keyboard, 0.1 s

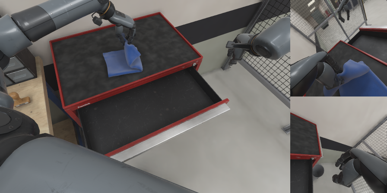R 331 409 433, 4 99 14, 28 -14 95, 25, tips 17 26 124, 25 68 125, 6 67 125, -14 68 121. L -77 436 562, 0 100 0, -96 -1 -27, 5, tips 16 -29 124, 24 -51 125, 6 -50 126, -13 -48 121. Camera 1501, 0 84 53, 100 0 0

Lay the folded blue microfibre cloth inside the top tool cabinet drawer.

L> a9 f9 s2 x5
